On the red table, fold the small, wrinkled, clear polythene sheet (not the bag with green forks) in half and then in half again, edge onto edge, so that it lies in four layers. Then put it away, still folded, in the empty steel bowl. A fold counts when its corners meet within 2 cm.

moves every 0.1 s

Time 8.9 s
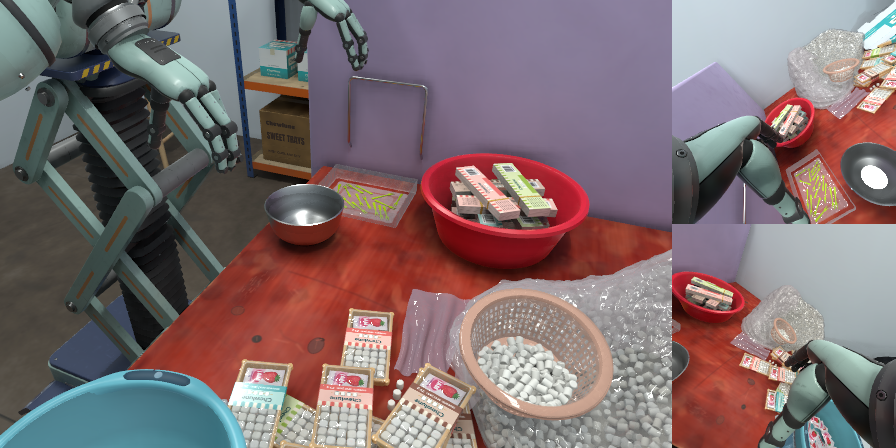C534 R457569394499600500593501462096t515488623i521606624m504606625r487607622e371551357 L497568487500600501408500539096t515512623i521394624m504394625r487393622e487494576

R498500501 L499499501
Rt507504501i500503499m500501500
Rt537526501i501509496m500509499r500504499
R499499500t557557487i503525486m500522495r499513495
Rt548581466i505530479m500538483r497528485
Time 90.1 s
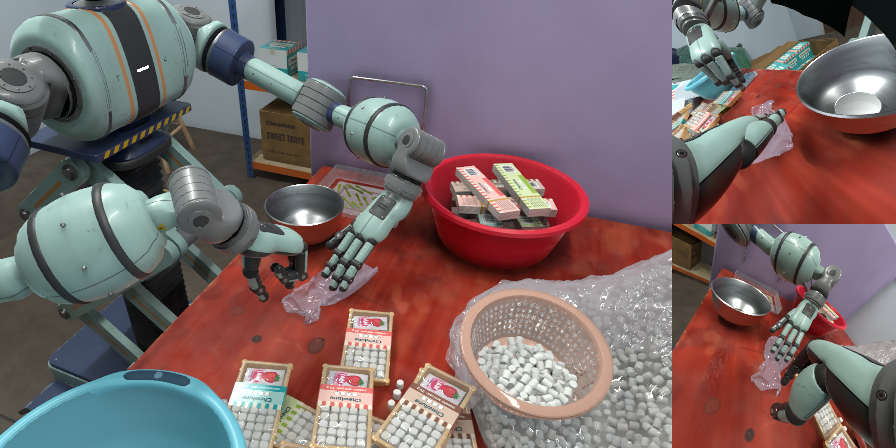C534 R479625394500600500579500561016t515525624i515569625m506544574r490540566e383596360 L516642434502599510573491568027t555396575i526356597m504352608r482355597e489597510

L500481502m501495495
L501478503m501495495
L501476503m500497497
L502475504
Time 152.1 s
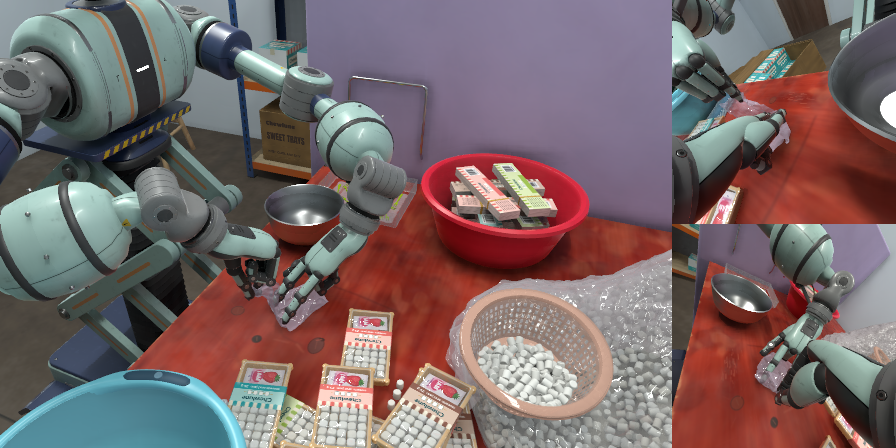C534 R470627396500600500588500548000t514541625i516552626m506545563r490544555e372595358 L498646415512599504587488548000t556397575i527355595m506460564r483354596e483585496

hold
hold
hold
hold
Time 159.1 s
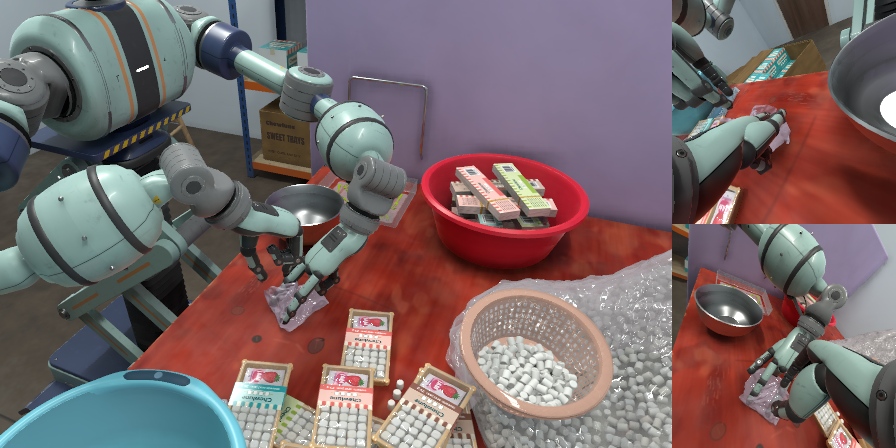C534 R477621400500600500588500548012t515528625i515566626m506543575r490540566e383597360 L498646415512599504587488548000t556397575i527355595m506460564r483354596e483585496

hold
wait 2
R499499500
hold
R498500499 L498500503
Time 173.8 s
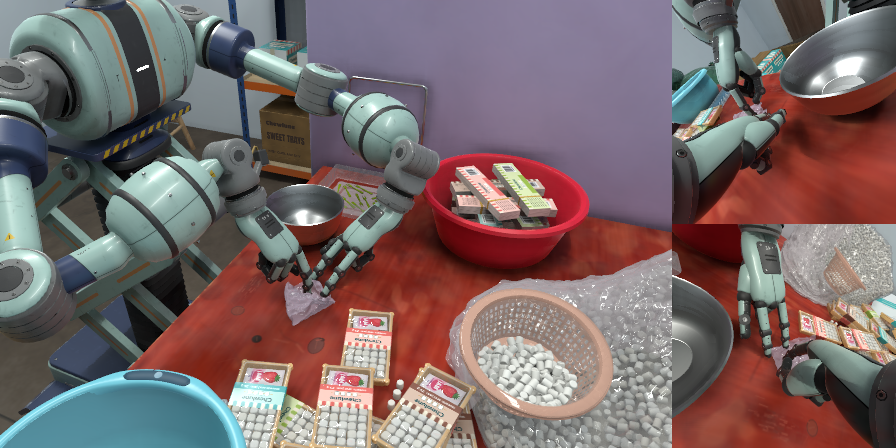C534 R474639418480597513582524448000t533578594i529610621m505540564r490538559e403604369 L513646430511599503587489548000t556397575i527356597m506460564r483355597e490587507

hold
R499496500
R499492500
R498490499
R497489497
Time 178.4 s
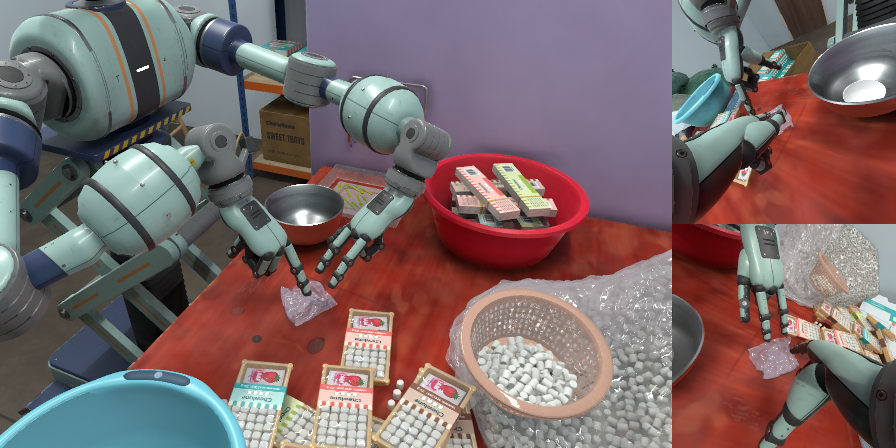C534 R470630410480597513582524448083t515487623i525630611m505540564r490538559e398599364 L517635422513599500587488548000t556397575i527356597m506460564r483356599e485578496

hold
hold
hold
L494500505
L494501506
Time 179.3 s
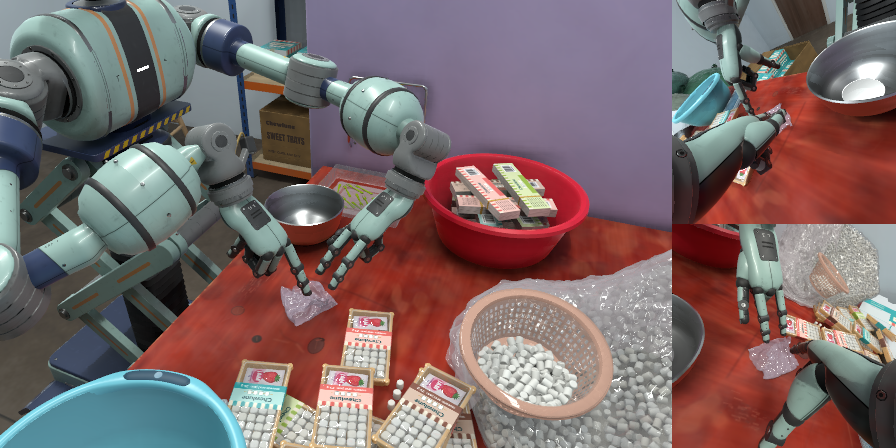C534 R470630410480597513582524448083t515487623i525630611m505540564r490538559e398599364 L517636423513599500587488548000t556397575i527356597m506460564r483356599e485579497

hold
hold
hold
L494499505
L494500505
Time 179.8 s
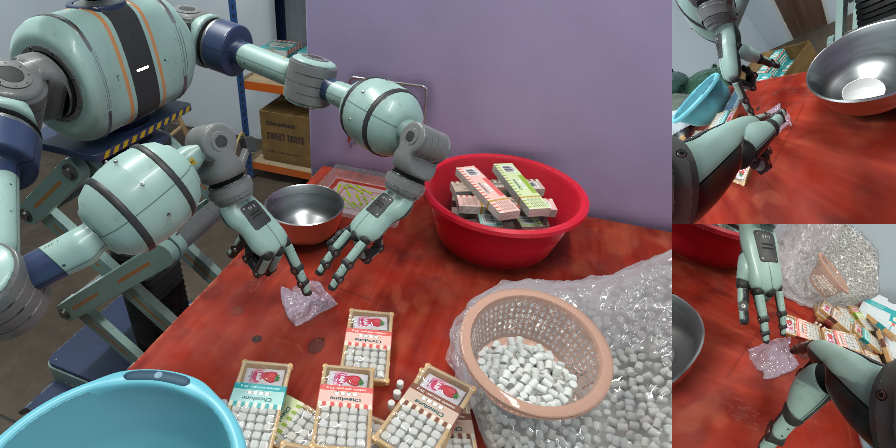C534 R470630410480597513582524448083t515487623i525630611m505540564r490538559e398599364 L517636423513599500587488548000t556397575i527356597m506460564r483356599e485579497

L494501506
hold
L494500506
L494500505
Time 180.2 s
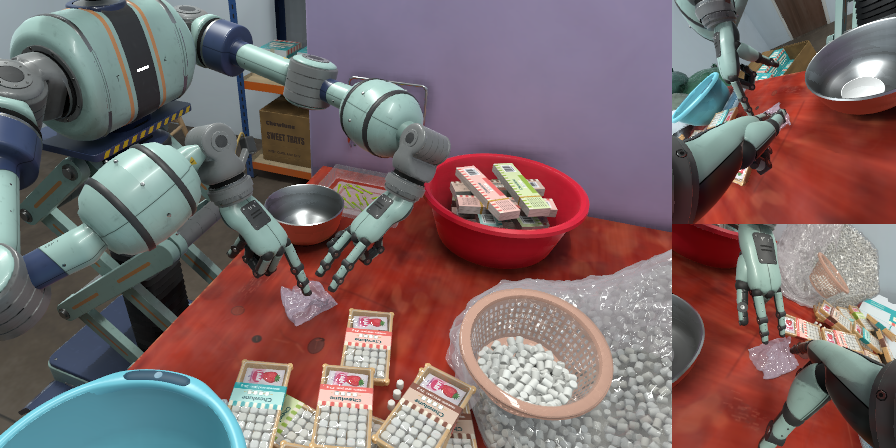C534 R470630410480597513582524448083t515487623i525630611m505540564r490538559e398599364 L517637423513599500587488548000t556397575i527356597m506460564r483356599e485580497

hold
hold
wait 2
L494499505
L494500505
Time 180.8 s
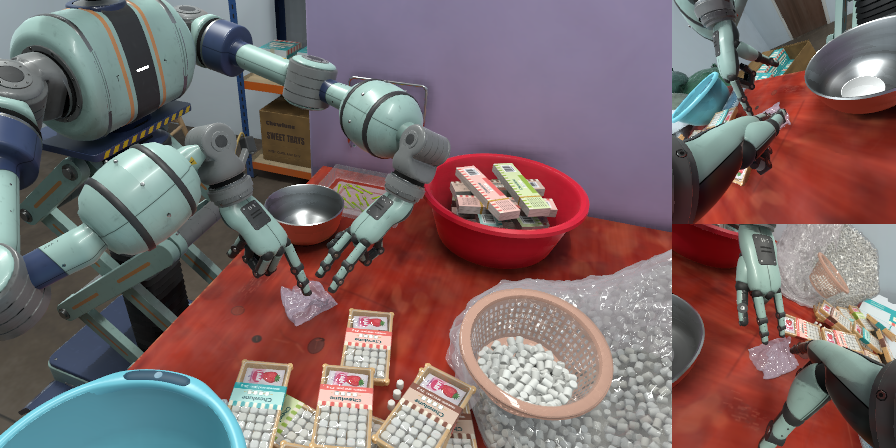C534 R470630410480597513582524448083t515487623i525630611m505540564r490538559e398599364 L517637423513599500587488548000t556397575i527356597m506460564r483356599e485580496

L493501506
L493501506
hold
L494500505
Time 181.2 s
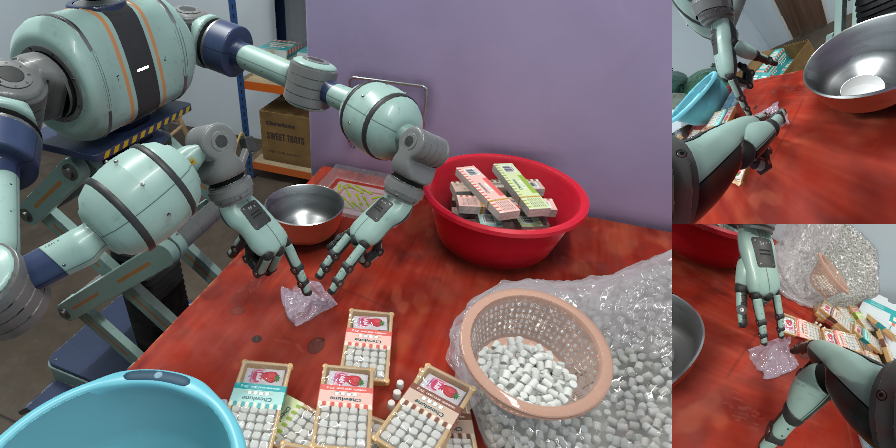C534 R470630410480597513582524448083t515487623i525630611m505540564r490538559e398599364 L517638423513599500587488548000t556397575i527356597m506460564r483356599e485580497

hold
hold
hold
L496496502499497498500
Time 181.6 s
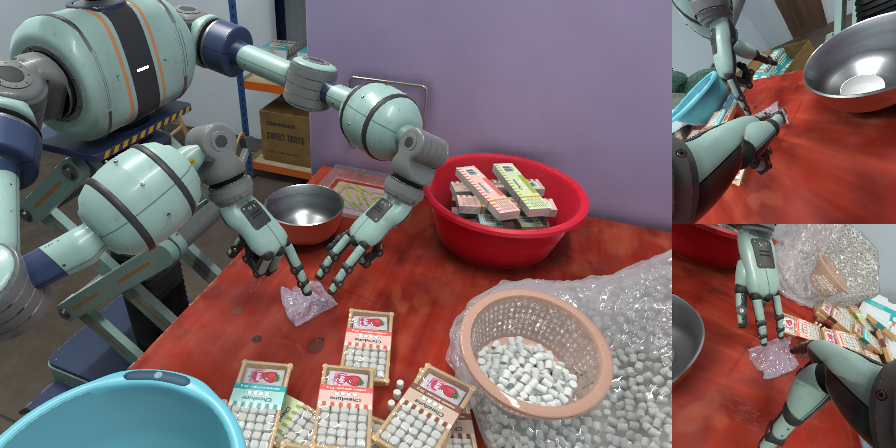C534 R470630410480597513582524448083t515487623i525630611m505540564r490538559e398599364 L517639423513599500587488548000t556397575i527356597m506460564r483356599e485581497

L496493502498495496500
L495491503498494496500
L495492503498494497500
L494492500497493497500e504498508
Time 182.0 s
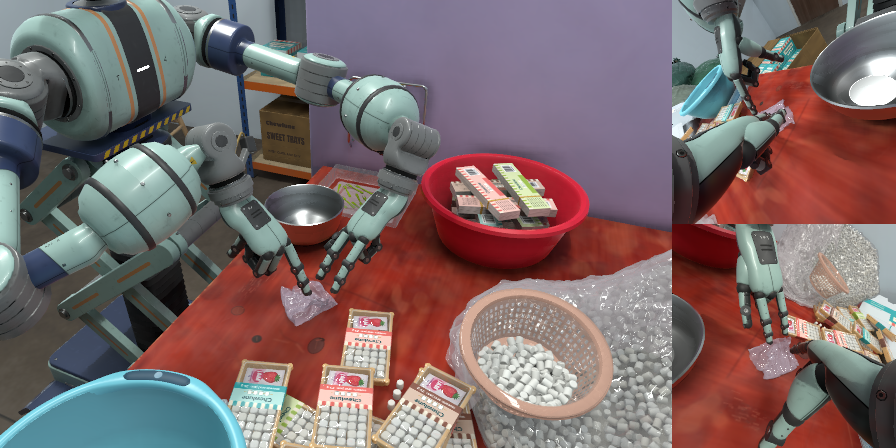C534 R470630410480597513582524448083t515487623i525630611m505540564r490538559e398599364 L516636423518598499582485555000t556397575i527356597m506460564r483356599e490581505

L495492497496492496500
L497495494497492496500
L498500492497493498500
L497504493498496499500
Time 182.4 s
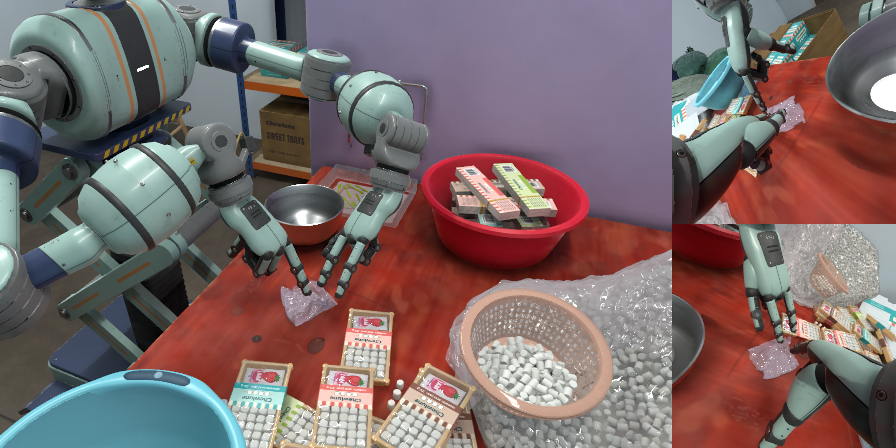C534 R470630410480597513582524448083t515487623i525630611m505540564r490538559e398598364 L516634419523597497575484565000t556397575i527356597m506460564r483356599e492580509

L497508496
L497511499
L498511500e492504488
L498510501e492504489
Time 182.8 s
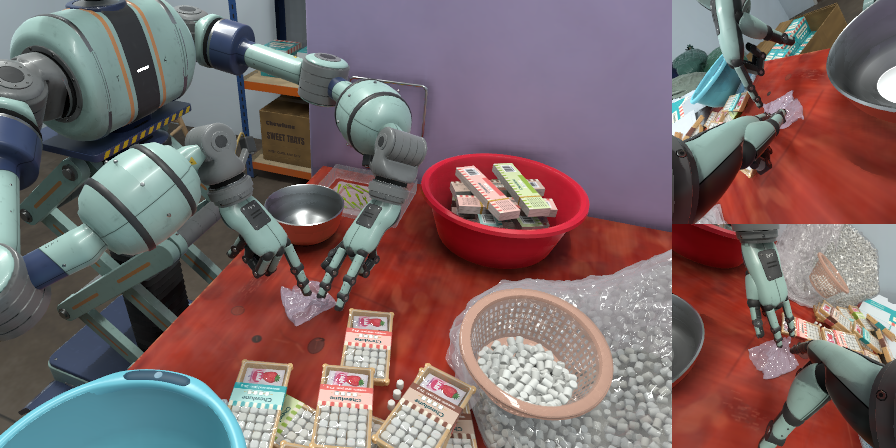C534 R470630410480597513582524448083t515487623i525630611m505540564r490538559e398599364 L515639418523597497574484566000t556397575i527356597m506460564r483356599e491582507

L498507501e492505489
L497507502
L498506502
L498503502
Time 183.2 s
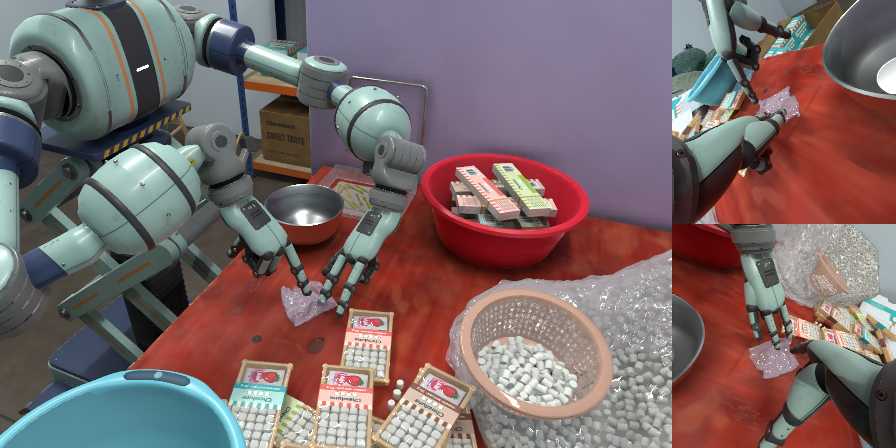C534 R470630410480597513582524448083t515487623i525630610m505540564r490538559e398598364 L516643418523597497574484566000t556397575i527356597m506460564r483356599e491583507

hold
L497499502
hold
hold
L498500502
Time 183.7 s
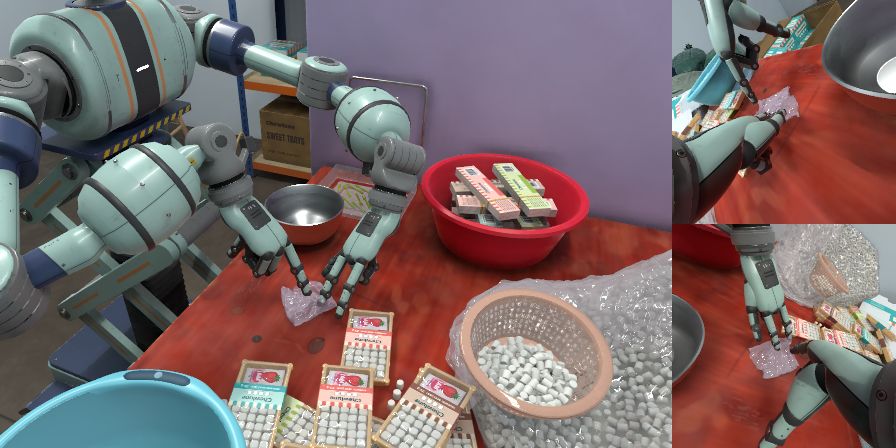C534 R470630410480597513582524448083t515487623i525630610m505540564r490538559e398598364 L515643418523597497574484566000t556397575i527356597m506460564r483356599e491583507

hold
L498501502
hold
L498501501
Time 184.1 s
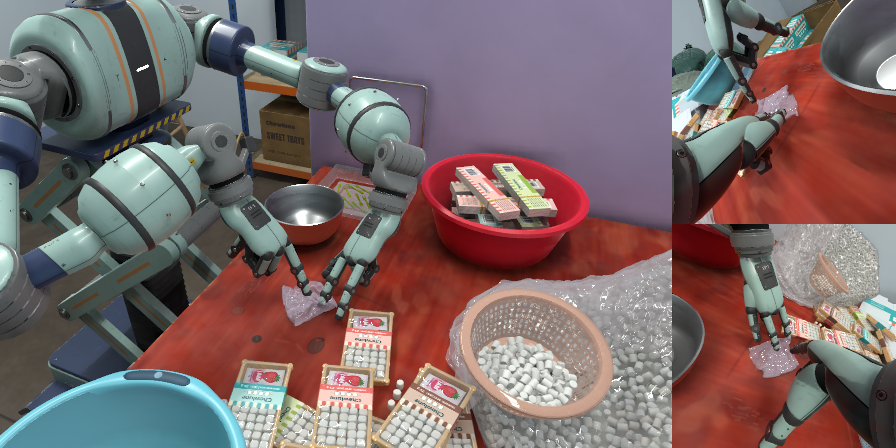C534 R470630410480597513582524448083t515487623i525630610m505540564r490538559e398598364 L516644418523597497574484566000t556397575i527356597m506460564r483356599e490584507

hold
L497500502
hold
hold
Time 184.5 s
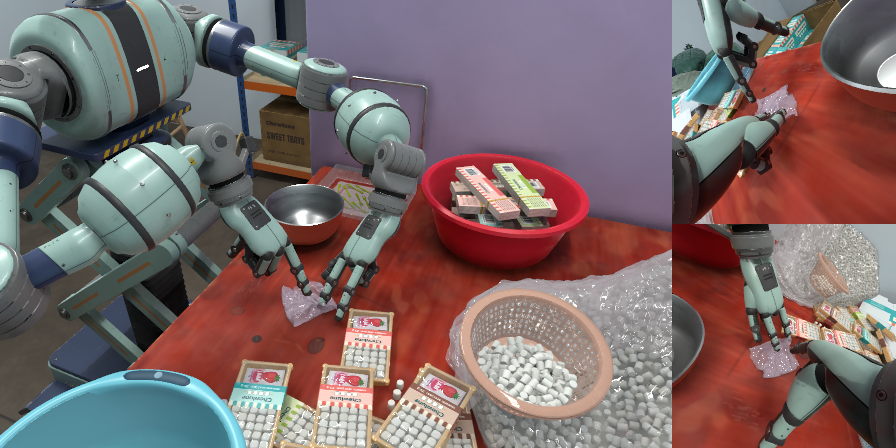C534 R470630410480597513582524448083t515487623i525630610m505540564r490538559e398598364 L515644418523597496574485566000t556397575i527356596m506460564r483356599e490584507

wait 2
L498500502
hold
L498500502
hold
L498501502
hold
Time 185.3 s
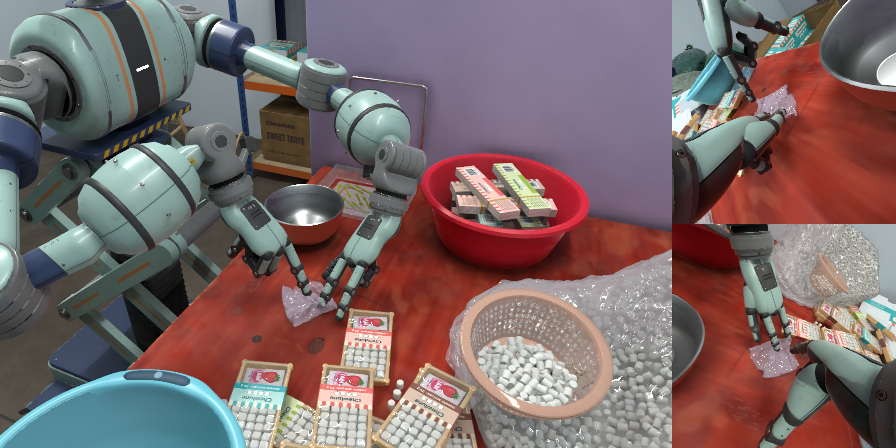C534 R470630410480597513582524448083t515487623i525630610m505540564r490538559e398598364 L516645418523597496574485566000t556397575i526355596m506460564r483356599e490585507

hold
R499502506
R500504512
R500505516
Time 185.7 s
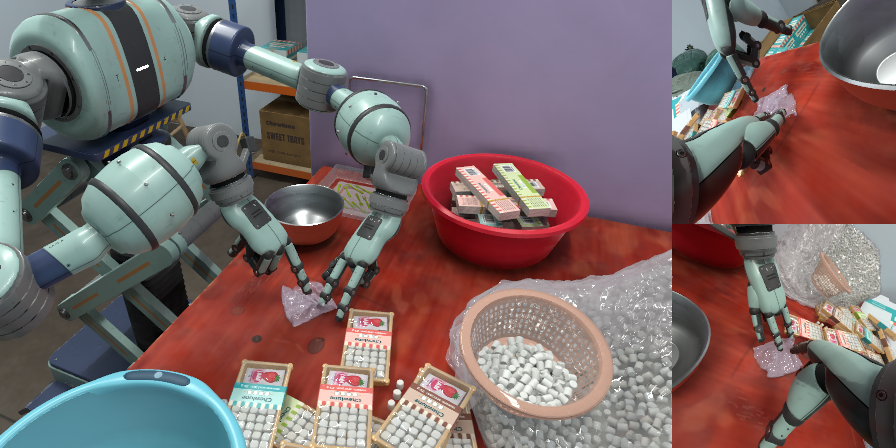C534 R470631412479597513582524448083t515487623i525630610m505540564r490538559e399599365 L516645418523597496574485566000t556397575i526355595m506460564r483356599e490585507

R500505515
R500506513
R501507510
R502510506
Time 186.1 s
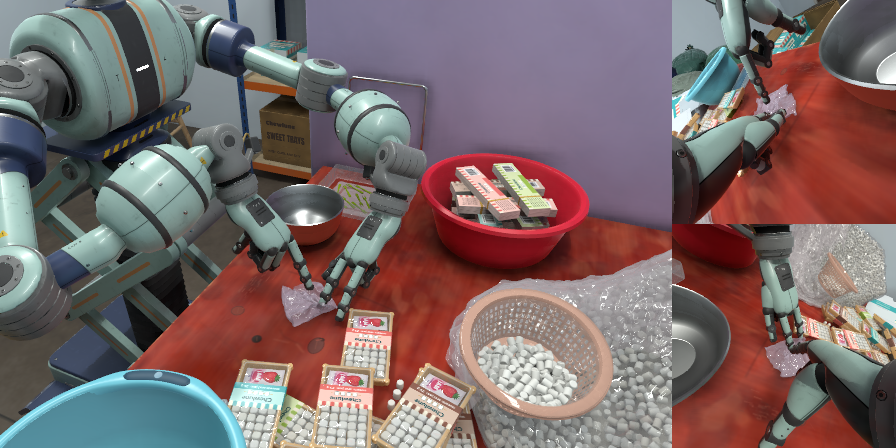C534 R471633418480597513582524448083t515487623i525630610m505540564r490538559e403602368 L516645418523597496574485566000t556397575i526355595m506460564r483356599e490585507

R503511502
R502510500
R501508500
R500506500
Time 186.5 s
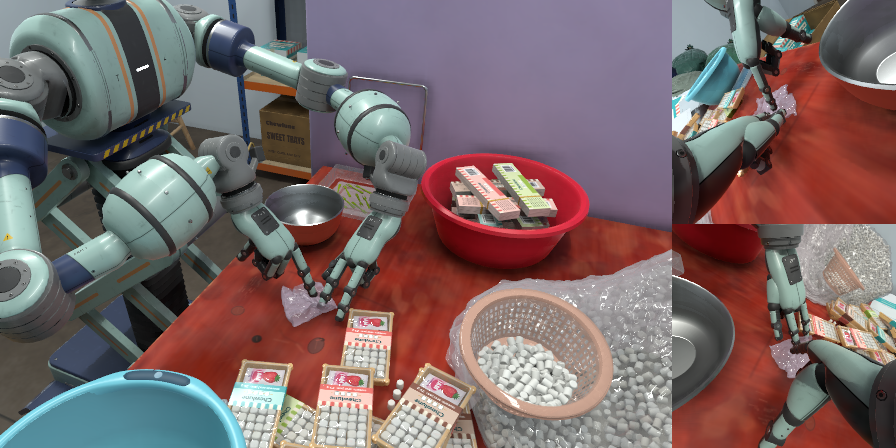C534 R472638418479597513582524448083t515487623i525630610m505540564r490538559e402604369 L516645418523597496574485566000t556397575i526355595m506460564r483356599e490585507

R499504500
R499502500
hold
R499500501
hold
